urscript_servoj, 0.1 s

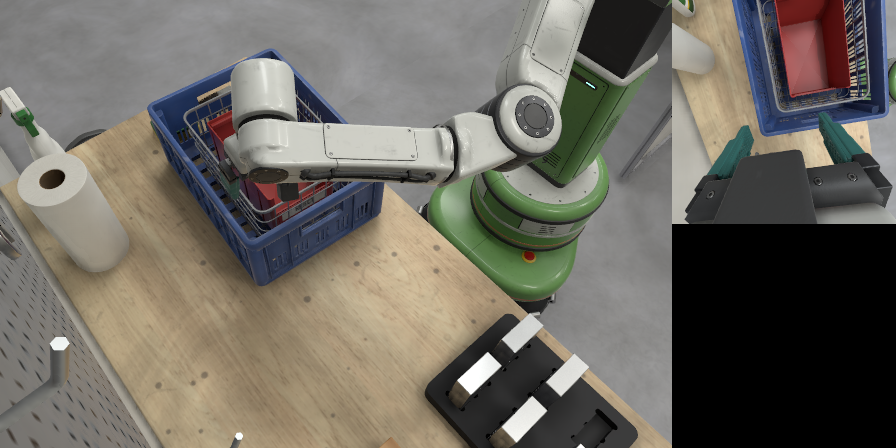R joints -35 73 69 72 -82 -97 60, 893 -71 284, -5 -28 -96, -100 7 3, 94. Torso joints 613. Camera 1144 410 971, -34 -41 -84, -77 64 0
servoj([-0.6149, 1.2746, 1.2051, 1.2549, -1.4384, -1.6961, 1.0467])
rq_move(0)
set_torso([0.613])

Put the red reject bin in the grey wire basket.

halt
